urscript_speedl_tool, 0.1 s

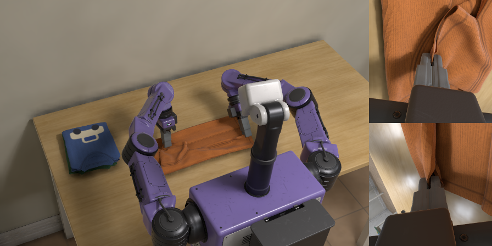R 282 1435 1404, 31 71 -63, -31 70 64, 3. L -24 1432 1343, 11 97 -23, 42 -26 -87, 3. Base. Camera 1466, 2 70 71, 100 -3 0

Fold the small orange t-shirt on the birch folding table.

speedl(in_tool([-0.001, -0.013, -0.010, 0.00, 0.00, 0.00]), a=5) # right
rq_move(254) # right
speedl(in_tool([-0.007, 0.015, -0.035, 0.08, -0.04, -0.01]), a=5) # left
rq_move(253) # left
set_base([0.000, 0.000, 0.00])
